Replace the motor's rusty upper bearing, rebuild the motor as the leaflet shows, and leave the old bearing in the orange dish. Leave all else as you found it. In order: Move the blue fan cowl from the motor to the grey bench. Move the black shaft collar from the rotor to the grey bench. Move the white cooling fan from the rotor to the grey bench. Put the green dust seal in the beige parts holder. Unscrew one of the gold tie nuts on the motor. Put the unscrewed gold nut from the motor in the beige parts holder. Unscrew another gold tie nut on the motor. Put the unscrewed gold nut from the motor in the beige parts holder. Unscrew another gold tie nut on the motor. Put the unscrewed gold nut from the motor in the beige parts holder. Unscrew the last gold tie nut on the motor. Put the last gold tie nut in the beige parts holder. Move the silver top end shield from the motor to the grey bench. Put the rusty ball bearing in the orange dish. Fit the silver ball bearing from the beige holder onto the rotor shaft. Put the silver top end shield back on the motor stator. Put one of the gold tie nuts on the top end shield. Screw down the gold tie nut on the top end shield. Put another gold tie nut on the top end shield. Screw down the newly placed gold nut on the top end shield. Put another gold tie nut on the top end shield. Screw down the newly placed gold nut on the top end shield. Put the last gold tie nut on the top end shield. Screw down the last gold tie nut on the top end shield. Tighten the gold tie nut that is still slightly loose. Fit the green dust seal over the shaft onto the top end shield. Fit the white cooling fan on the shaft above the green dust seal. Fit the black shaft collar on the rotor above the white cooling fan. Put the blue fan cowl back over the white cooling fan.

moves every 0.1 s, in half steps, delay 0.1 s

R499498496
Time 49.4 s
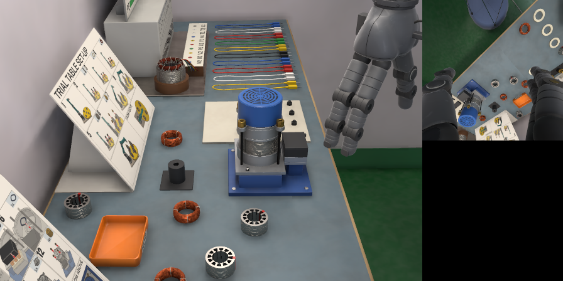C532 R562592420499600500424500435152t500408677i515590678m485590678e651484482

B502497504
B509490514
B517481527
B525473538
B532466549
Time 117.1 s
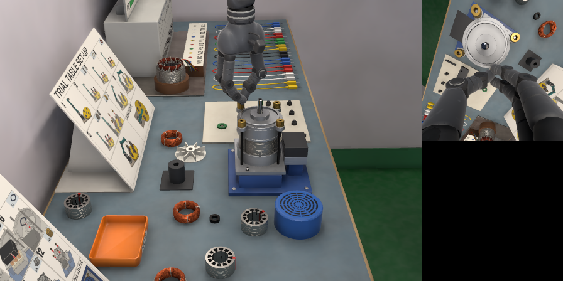C532 R517628517500600500403500475000t500492676i515505678m485505678e608526573

R502498494500590500500
R502498494500592500500e496520505
R501496496501592498500
R501502496501568498500
R501512496502530501500
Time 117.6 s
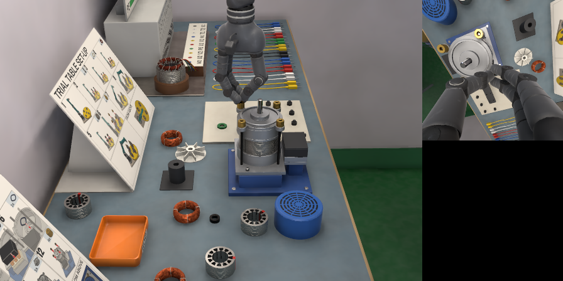C532 R517629516501600499415501553000t500492676i515505678m485505678e606531575

R501512498502498501500e499506502
R501510498500480500500e503502503
R501510498500456500500t500502499i500497499m500497499e503502503
R500510500500428500500t500504499i500495498m500495498e502500501
R501510503500410500500e504496501
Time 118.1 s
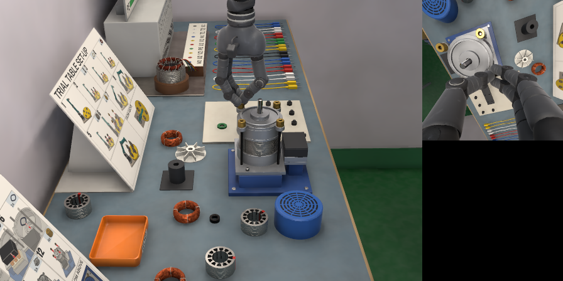C532 R518630516500600500403501525000t500493675i515505677m485505678e606529574

R501510503500404500500t500504499e504496501
R500510500500404500500e503494499
R498510499500404500500e503494499
R498508499499404502500e504498501
R498510499499404502500e501496498
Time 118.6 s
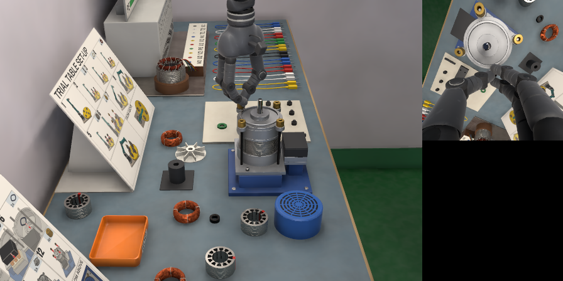C532 R518630517501600500420500440000t500493674i515504677m485504677e607526573

R498510499500404500500e501494498
R499508497500404500500e501494498
R499508497499404502500e503494499
R499508497499404502500e503494499
R499508497500404500500e501496498
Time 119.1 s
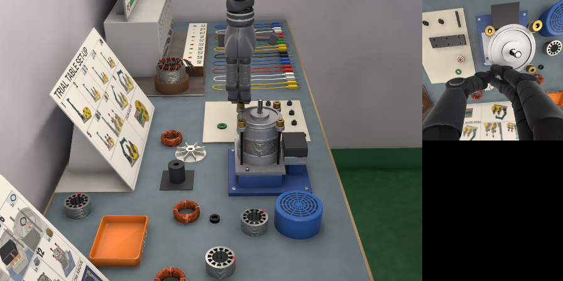C532 R517630517500600500497500400000t500494674i515504677m485505677e607522571

R499508496500402500500e501494498
R499508496498402499500e504492499
R499508496498406499500e501492496
R501508496500404500500e501492496
R502508494500404500500e501492496
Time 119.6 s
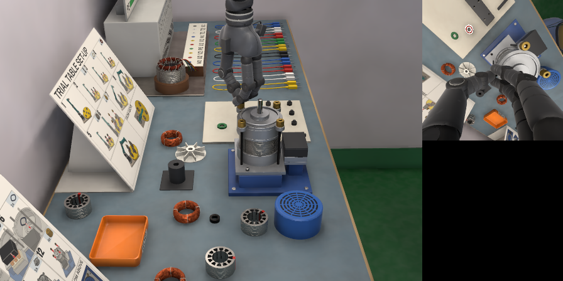C532 R517630517500600500577500436000t500494674i515505677m485504677e607517569

R502508494500404500500e499492496
R502508494498404499500e499492496
R502508494498404499500e499492496
R504508495500406500500e498490493
R503508497500406500500e500490494
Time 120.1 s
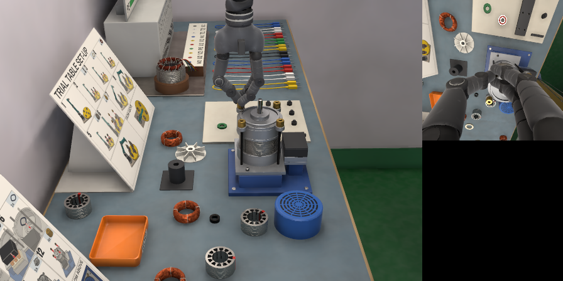C532 R516630516499600500598501521000t500494674i515505677m485505677e608512567

R503508497500404500500e500490494
R505508497500404500500e498490493
R505508497501404498500e496488492
R504508499501404498500e497488491
R504508499500404500500e499488491
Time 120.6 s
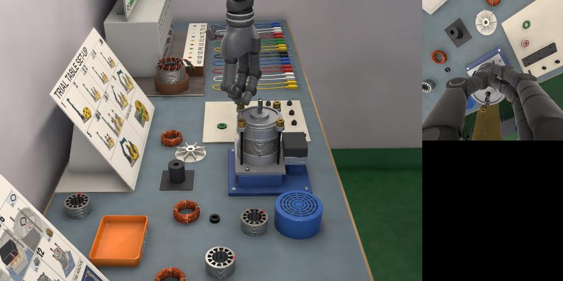C532 R517630516500600500544500590000t500494674i515505677m485504677e608507564

R504508499500404500500e499488491
R504508501500404500500e497486489
R504508501500404500500e496486486
R504510501500404500500e496486486
R502510501500422500500
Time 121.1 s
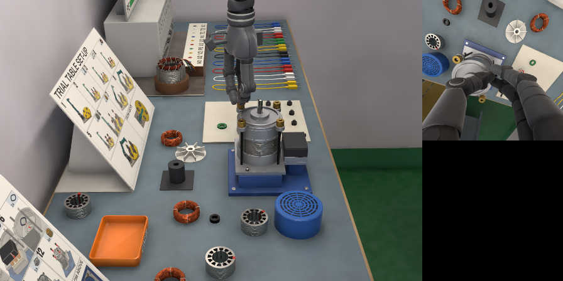C532 R517630516500600499457501590000t500494674i515504677m485504677e609501560

R502510501502460501500
hold
hold
R502498501501506498500
R502488501501516498500
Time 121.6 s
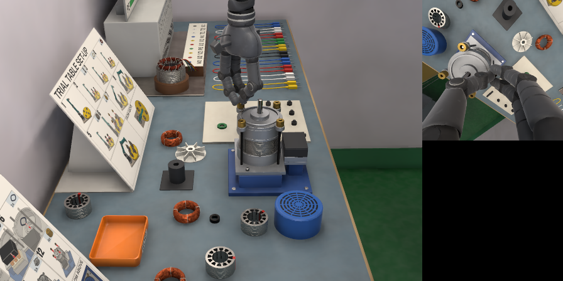C532 R517629516500600499444501583000t500493675i515504677m485504677e609500559

R501488498502548501500
R501490496502580501500t500501500i500497499m500497499
R501494496502594501500i500499499m500499499e497522516
R499496496502596501500i500498499m500498499
R499498496500596500500t500502499
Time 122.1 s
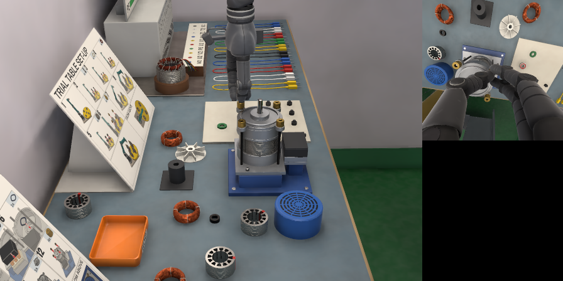C532 R517628516500600500512500599000t500493675i515505677m485505677e609504562

R499500497500596500500t500503498i500496498m500496498e498524514
R499498497502596501500
R499496496502596501500
R501498498500596500500t500499501i500499500m500499500e498526514
R500498500500596500500i500499500m500499500
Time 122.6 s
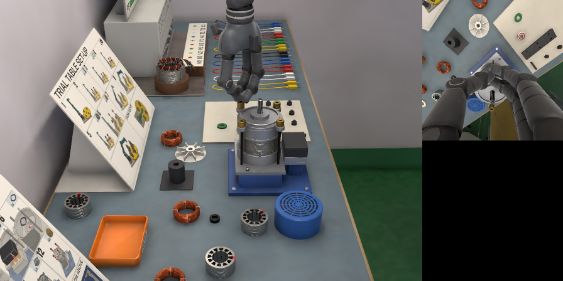C532 R516628516499600500586501550000t500493675i515504677m485504677e609510566

R500498500501596498500i500499500m500499500
R501498498500596500500i500499500m500499500e495520509
R503498499502596501500i500500499m500500499
R503498497502596501500t500499500
R503498499500596500500e497522510
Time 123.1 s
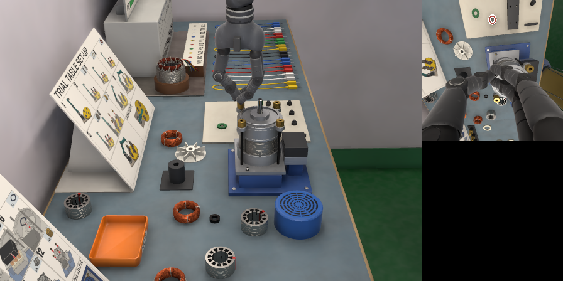C532 R517628517499600500592501461000t500492675i515505677m485505677e609515569

R501496498500594500500t500499500i500499500m500499500
R501498498501594498500t500500501
R503500499501592498500e496520507
R503498497502592501500
R503496497502590501500t500499500
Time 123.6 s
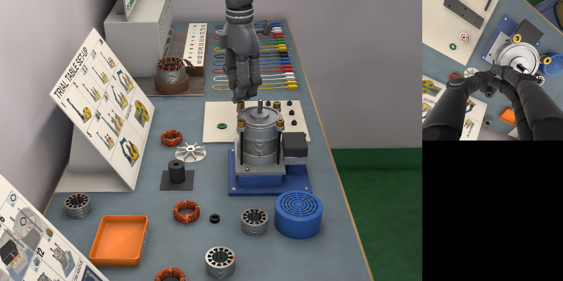C532 R517628517500600500526500403000t500492676i515505678m485505678e608520571

R503496497500590500500e498518508
R503498497500592500500
R503498497500592500500e498516506
R503498497500592500500t500501500e498504499
R503498497500590500500e501484492
